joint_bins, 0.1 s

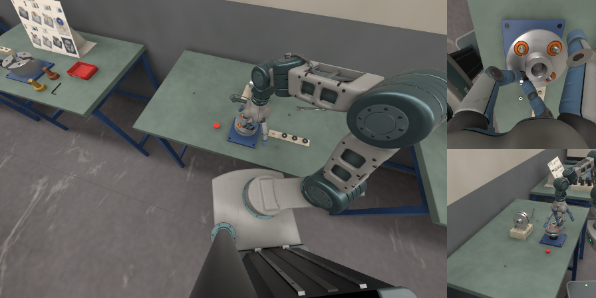R joints 91 -120 11 110 0 60 96, 363 -1 122, 0 0 -100, 38 -93 0, 8, tips 0 -13 158, 102 0 154, 0 14 158, -102 0 153. Torso joints 585. Base. Camera 0 158 684, 42 -4 -91, -9 -100 0

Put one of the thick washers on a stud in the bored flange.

128 128 128 128 128 128 128 0 128 127 128 130 128 127 128 129 128 126 128 127 128 128 128 128
